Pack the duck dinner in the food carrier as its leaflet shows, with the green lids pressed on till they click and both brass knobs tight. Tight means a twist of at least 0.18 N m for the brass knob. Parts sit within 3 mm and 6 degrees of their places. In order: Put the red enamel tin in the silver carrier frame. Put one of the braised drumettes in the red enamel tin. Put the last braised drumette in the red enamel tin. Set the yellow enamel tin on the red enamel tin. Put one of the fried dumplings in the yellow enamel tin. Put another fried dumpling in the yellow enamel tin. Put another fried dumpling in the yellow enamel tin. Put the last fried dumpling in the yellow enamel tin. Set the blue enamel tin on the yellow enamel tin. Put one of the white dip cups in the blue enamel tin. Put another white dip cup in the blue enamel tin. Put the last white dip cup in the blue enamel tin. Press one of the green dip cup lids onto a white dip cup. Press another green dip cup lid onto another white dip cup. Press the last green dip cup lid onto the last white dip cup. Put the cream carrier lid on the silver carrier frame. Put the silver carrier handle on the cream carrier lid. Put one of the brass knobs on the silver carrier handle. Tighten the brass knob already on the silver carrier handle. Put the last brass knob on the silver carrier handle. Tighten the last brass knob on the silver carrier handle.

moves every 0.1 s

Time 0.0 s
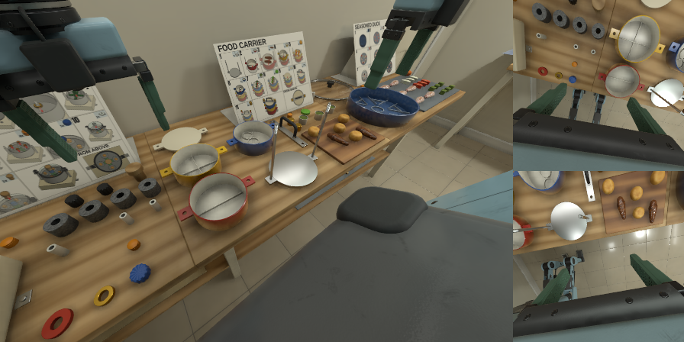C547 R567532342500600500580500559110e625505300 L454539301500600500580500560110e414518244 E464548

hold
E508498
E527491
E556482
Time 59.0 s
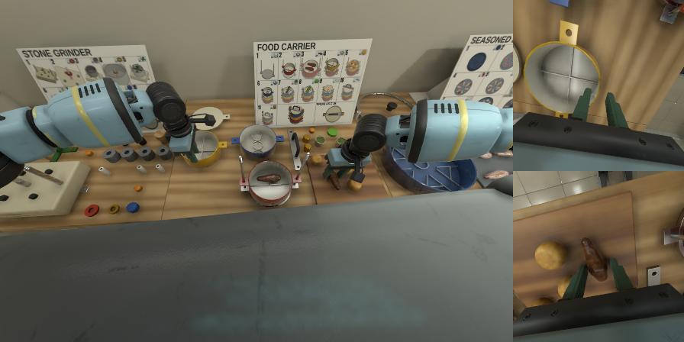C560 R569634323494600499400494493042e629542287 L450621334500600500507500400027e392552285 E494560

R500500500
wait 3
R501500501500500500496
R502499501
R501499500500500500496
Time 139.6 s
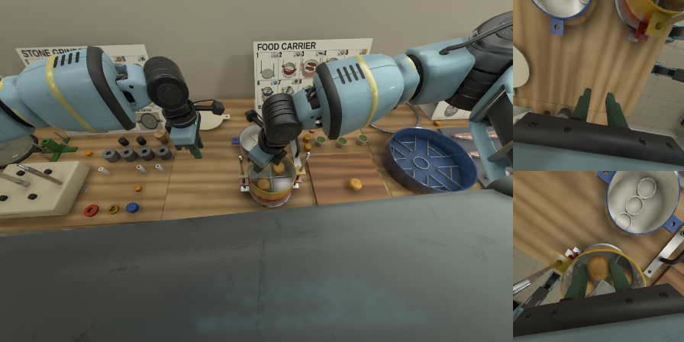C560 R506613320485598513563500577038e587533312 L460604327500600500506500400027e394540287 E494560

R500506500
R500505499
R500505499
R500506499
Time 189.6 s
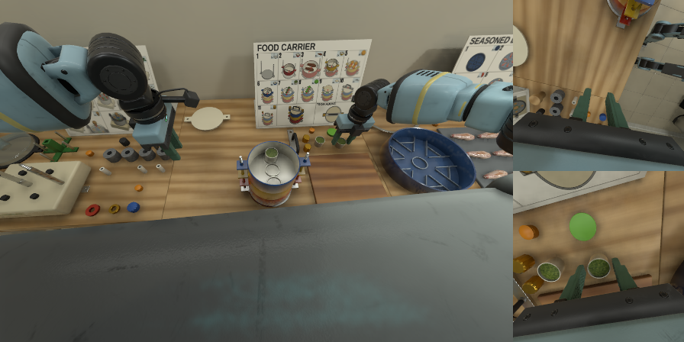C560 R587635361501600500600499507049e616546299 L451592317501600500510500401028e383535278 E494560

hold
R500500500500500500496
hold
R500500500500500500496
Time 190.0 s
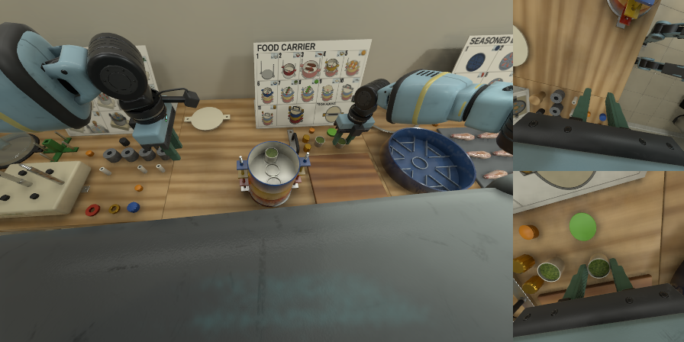C560 R587635361501600500600500507041e616546299 L451592317501600500510500401028e383535278 E494560

hold
R500500500500500500496
hold
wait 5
R500493500
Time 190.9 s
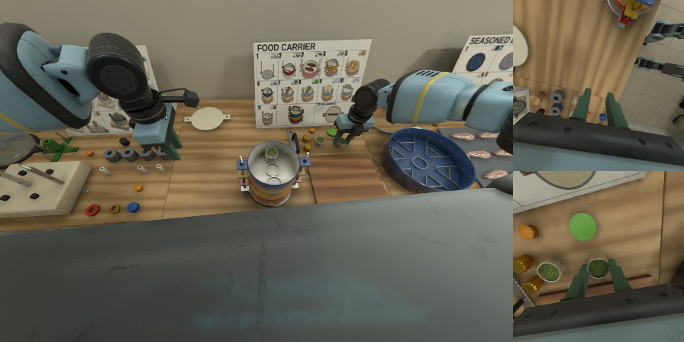C560 R587635361500600500600500507037e616546299 L451592317501600500510500401028e383535278 E494560

R500486501e502490499
R499478501
R497474500
R493472497
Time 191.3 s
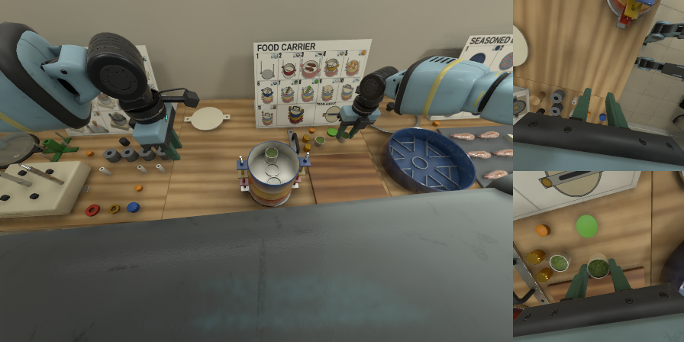C560 R586625361501600500600499507037e618541298 L451592317501600500510500401028e383535278 E494560

R489473493
R482475491
R476478490e499486500
R472480490e495486503
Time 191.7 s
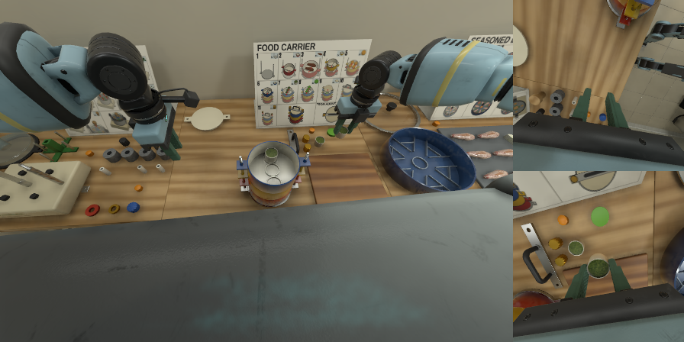C560 R579616358501600500600499507037e619535297 L451592317501600500510500401028e383535278 E494560

R471481490
R472481490
R473481489
R473480490
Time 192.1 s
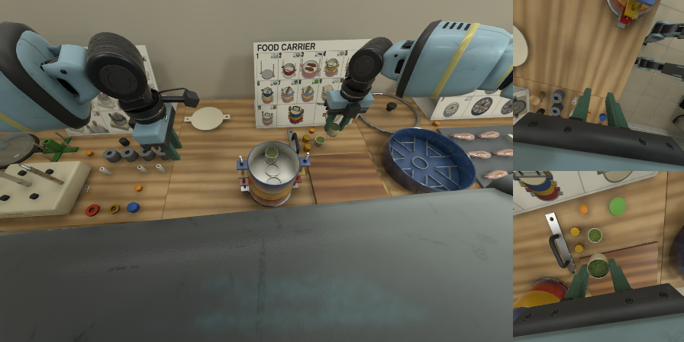C560 R565606352501600500600499507037e617531298 L451591317501600500510500401028e383535278 E494560

R474481490
R473480490e491487504
R473479489e490486504
R474479489e490487504
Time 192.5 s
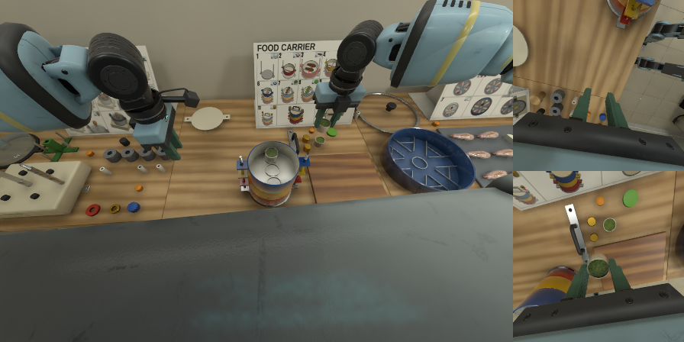C560 R554598348501600500600499507037e613526301 L451592317501600500510500401028e383536279 E494560

R475480489e490489504
R474481490e488489505
R473481490e487489505
R473486487e487491505
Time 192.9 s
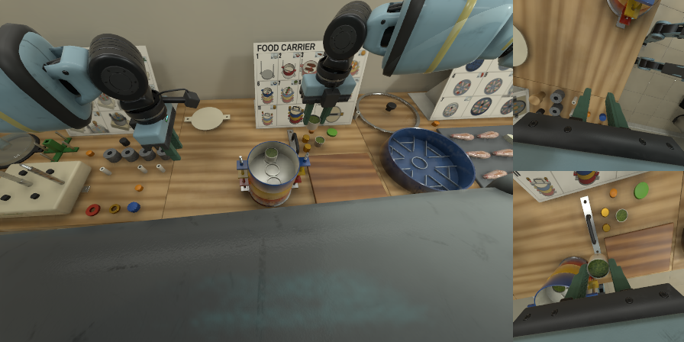C560 R543590343501600500600499507037e607522303 L451592317501600500510500401028e383536279 E494560

R473487484e488491504
R475493479e489493504
R477497475e491494503
R479499474e492495503
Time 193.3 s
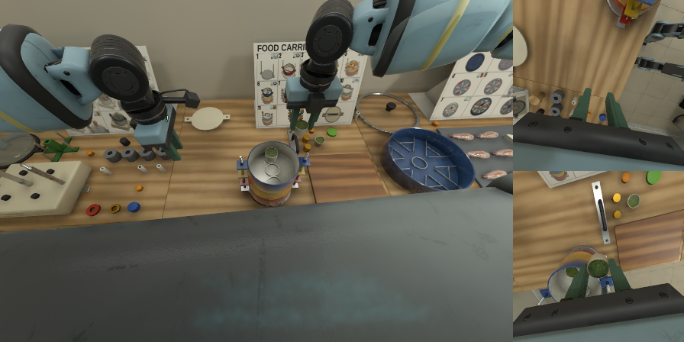C560 R532587334501600500600499507037e602519305 L451592317501600500510500401028e383536279 E494560

R478498474e490494503
R478501472e488495504
R477497474
R478505473
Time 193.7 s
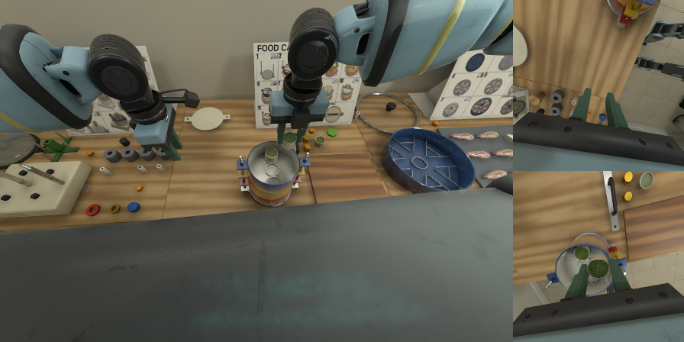C560 R523587322501600500600499507037e597516306 L451592317501600500510500401028e383536279 E494560

R477504476500500501500
R480513481
R485522488
R491527494
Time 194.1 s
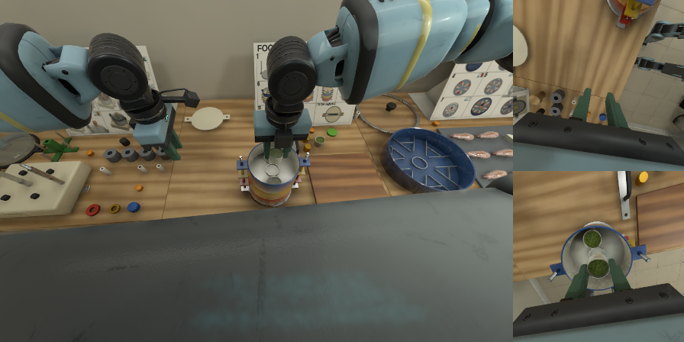C560 R515594315500600500600500507037e590517309 L451592317501600500510500401028e383535279 E494560

R496527498e492510505
R500522499
R501515499
R500508499
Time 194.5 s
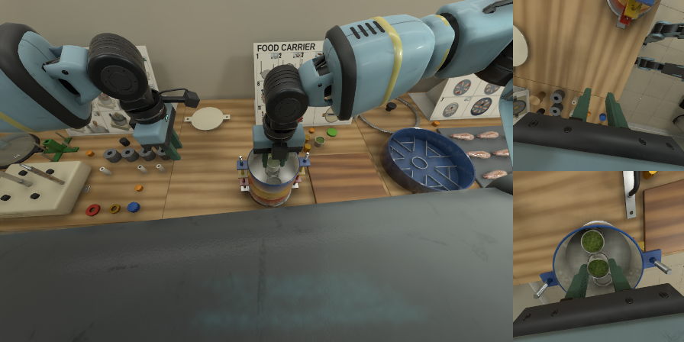C560 R514602315500600500600500507037e587521311 L451592317501600500510500401028e383536279 E494560

hold
R500500500
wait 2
R500501500
R500502500
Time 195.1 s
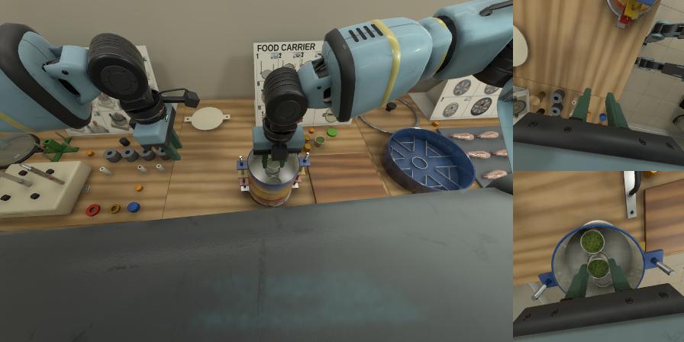C560 R514603314500600500600500507037e587522311 L451592317501600500510500401028e383536279 E494560

R500503500
R500503500
R500503500
R501503500
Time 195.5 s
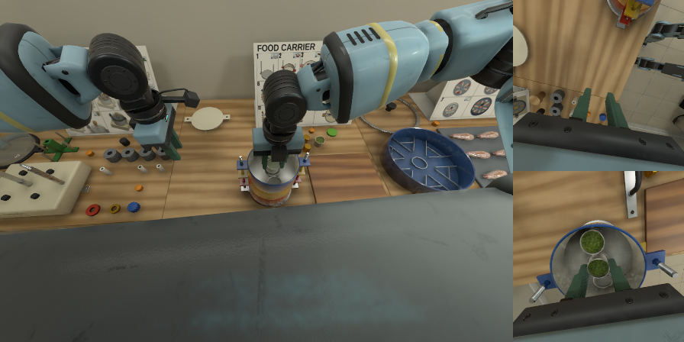C560 R514604314500600500600500507037e587523311 L451592317501600500510500401028e383536279 E494560

R500500500
hold
hold
hold
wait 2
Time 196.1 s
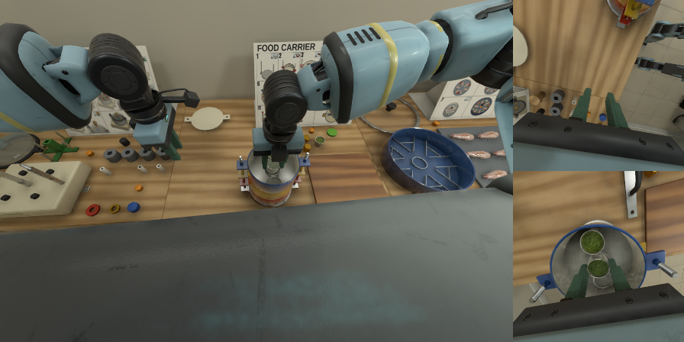C560 R514604314500600500600500507037e587523311 L451592317501600500510500401028e383536279 E494560

R501500499498500500500
R501499498496500499500
R500499498495500499500
R499499498495500500500
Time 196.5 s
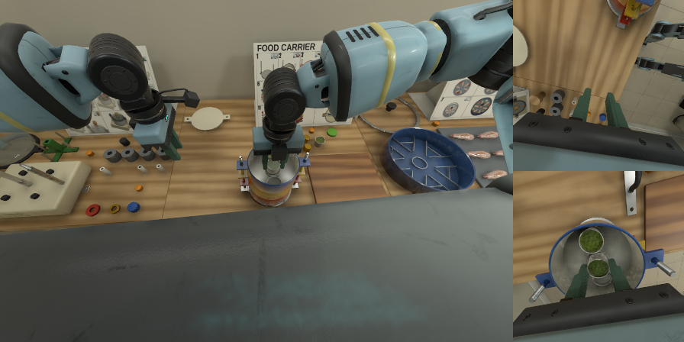C560 R515603314501600495600499507037e587523311 L451592317501600500510500401028e383536279 E494560

R500500499497500500500
R500500500
hold
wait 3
R500501501
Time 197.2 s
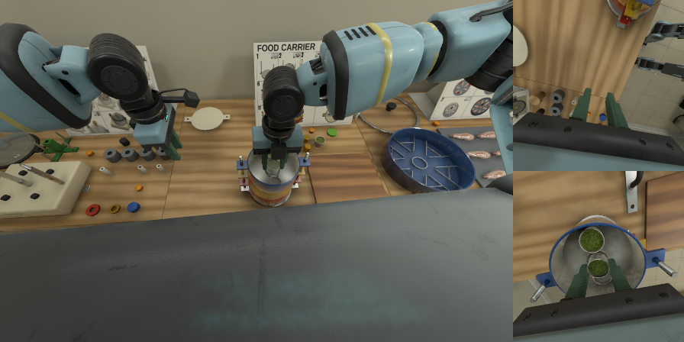C560 R514603313501600493600500507037e587524311 L451592317501600500510500401028e383536279 E494560

R500502501
R500502500
R499502500
R499503500
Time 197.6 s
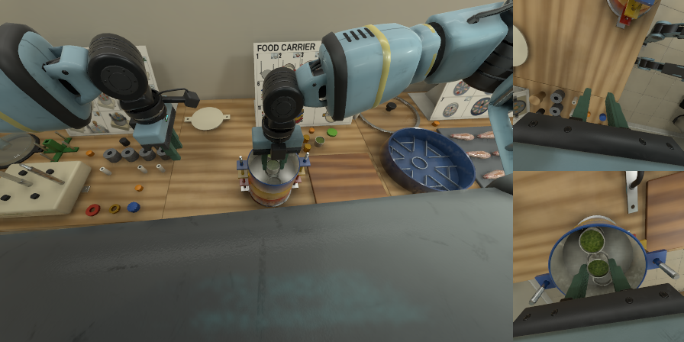C560 R514604314501600493600500507037e587524312 L451592317501600500510500401028e383536279 E494560

R500503500
R500502500
R500502499
R500502499
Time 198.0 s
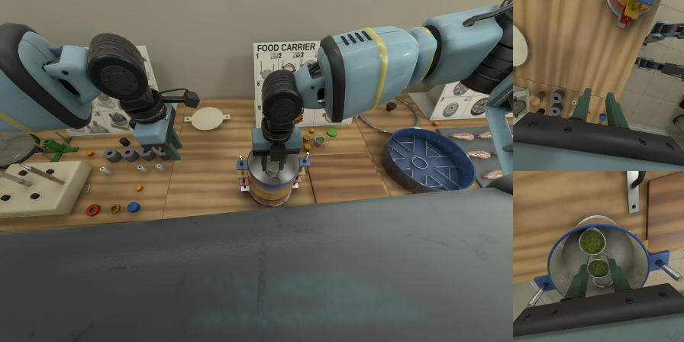C560 R514605314501600493600500507037e586525312 L451592317501600500510500401028e383536279 E494560

hold
R500500500
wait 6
R501500500500500500514
R501500501500500500509
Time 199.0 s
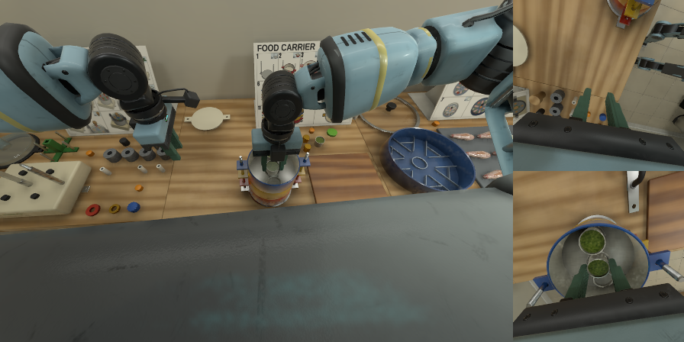C560 R514605313501600493600500507043e587525312 L451592317501600500510500401028e383536279 E494560

hold
R500500500
hold
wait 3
R499492500
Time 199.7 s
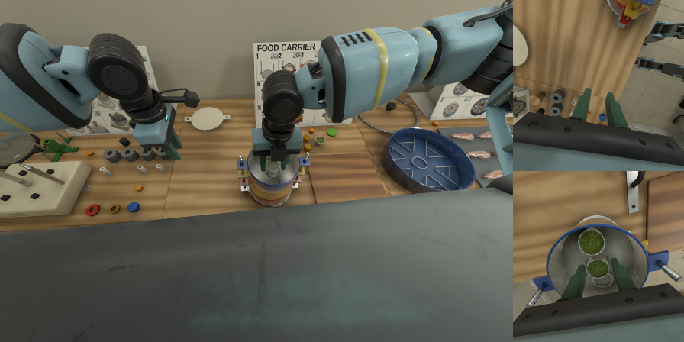C560 R514605314501600493600500507046e587525312 L451592317501600500510500401028e383536279 E494560

R499483500
R500474500
R502468501
R506470509500499500500
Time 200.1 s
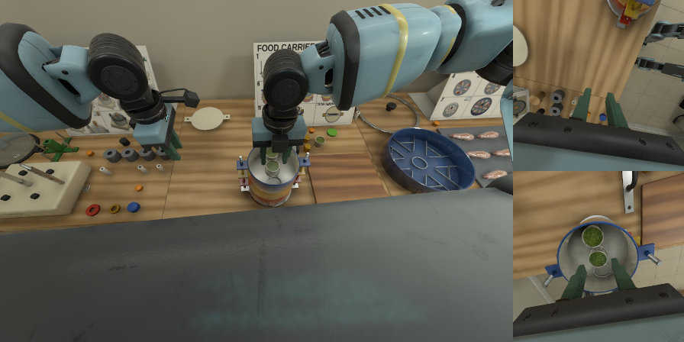C560 R515595314501600493600500507046e588520310 L451592317501600500510500401028e383536279 E494560

R510477519500498500504
R515488529501498500500e510497496
R519496535501497500500e511500496
R522499538501497500500e511503497
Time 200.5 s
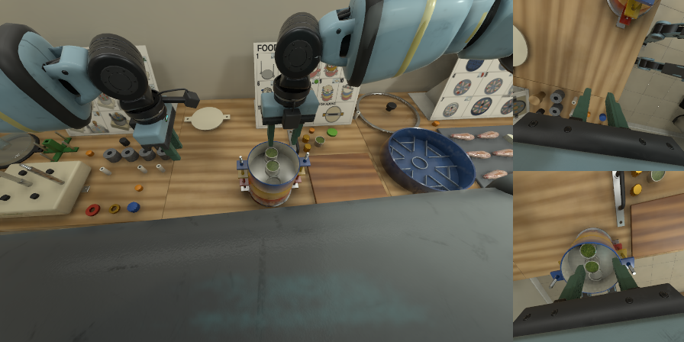C560 R519589323501600494600500509050e593519308 L451592317501600500510500401028e383535278 E494560

R522497538502497500500
R523501536502497500500
R523501535502496500500
R526510529501497500500
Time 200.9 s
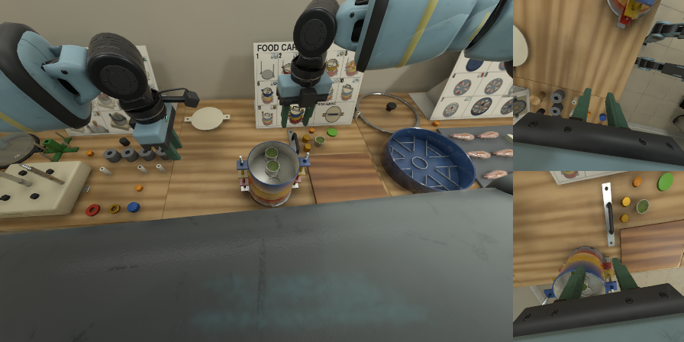C560 R530588341501600496599500515050e597521308 L451592317501600500510500401028e383535279 E494560

R528516523501498500500
R530520520502498500500e514510496
R531522519502497500500e513509495
R532522518
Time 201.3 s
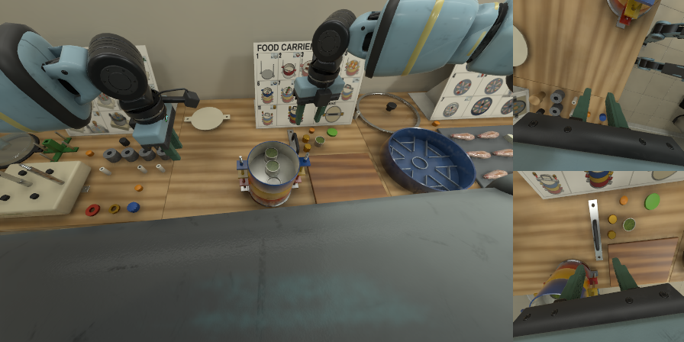C560 R543597350500600497598500519050e603526306 L451592317501600500510500401028e383536279 E494560

R532520517501498500500
R532522517501498500500
R531520519502497500500
R531522518
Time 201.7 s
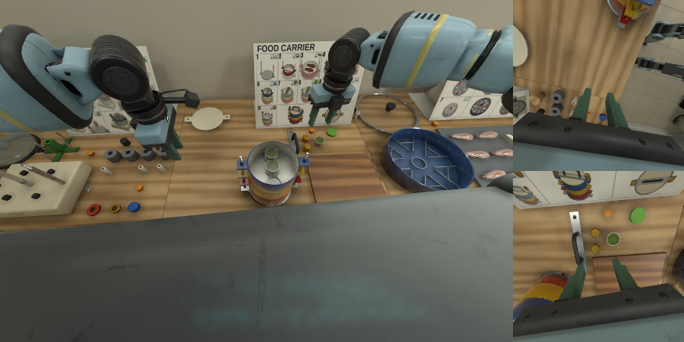C560 R557606359500600499597500522050e608533305 L451592317501600500510500401028e383536279 E494560

R529524516501498500500
R520528512e501512501
R510531507e497512503
R503527502
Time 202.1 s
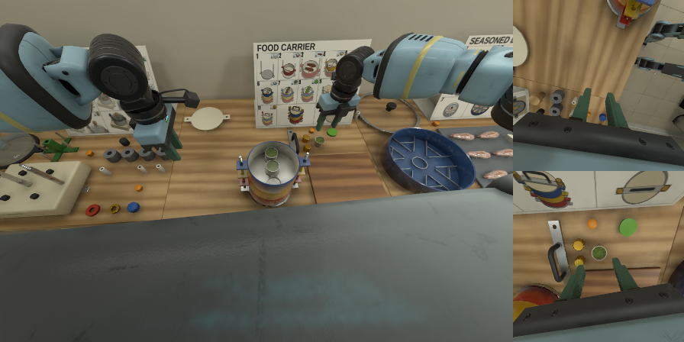C560 R566618363500600499597500524050e608538304 L451592317501600500510500401028e383536278 E494560

R500518501501500500500
R499511500
hold
hold
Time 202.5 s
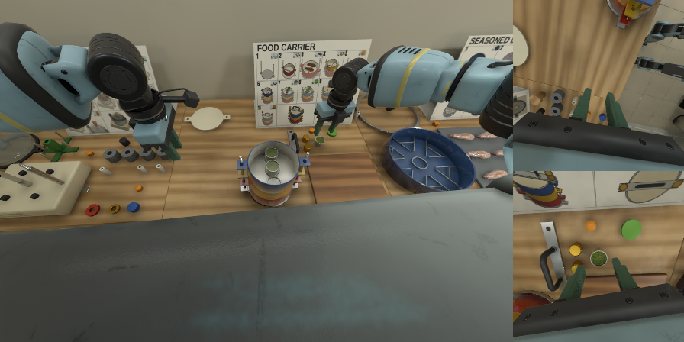C560 R566623364500600500597500524050e608541305 L451592317501600500510500401028e383535278 E494560

hold
R500504499
R500508498
R500514498
R500519499
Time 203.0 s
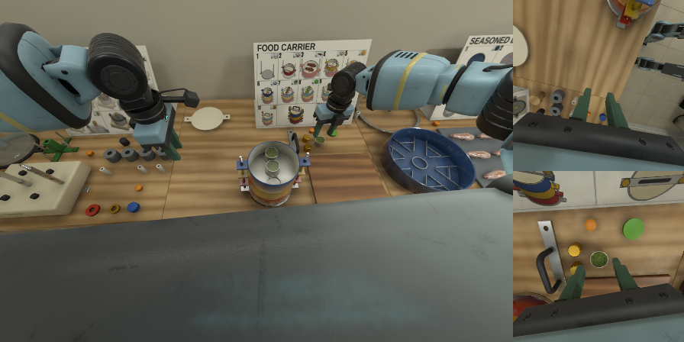C560 R566626363500600500597500524050e607542305 L451592317501600500510500401028e383535279 E494560

R501521499
R500520499
R500515499
R500511500
